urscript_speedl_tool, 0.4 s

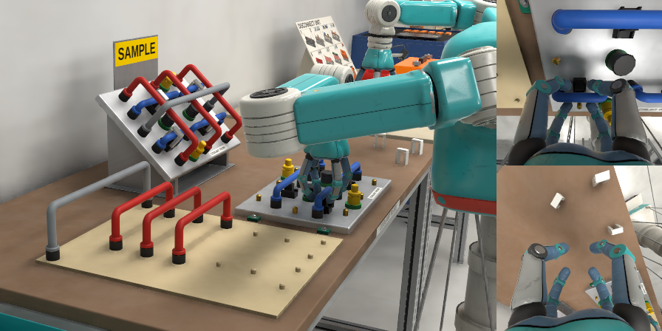R 332 332 1819, 0 100 0, -19 0 -98, 45, tips 0 -29 123, 29 0 123, 0 30 123, -30 0 123. L 159 431 1328, 0 100 0, -37 0 93, 36, tips 0 25 122, 24 0 122, 0 -24 122, -24 0 122. Base. Camera 477, 1 27 96, 100 -3 0

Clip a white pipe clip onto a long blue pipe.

speedl(in_tool([0.002, -0.006, 0.002, 0.00, 0.00, 0.05]), a=5) # right
rq_move(164) # right
set_thumb([0.000, 0.000, 0.000]) # right
set_index([0.000, 0.000, 0.000]) # right
set_middle([0.000, 0.000, 0.000]) # right
set_ring([0.000, 0.000, 0.000]) # right
speedl(in_tool([0.000, 0.001, -0.014, 0.00, 0.00, 0.00]), a=5) # left
rq_move(175) # left
set_thumb([0.000, -0.004, 0.001]) # left
set_index([-0.004, 0.000, 0.001]) # left
set_middle([0.000, 0.003, 0.001]) # left
set_ring([0.003, 0.000, 0.001]) # left
set_base([0.000, 0.000, 0.000])
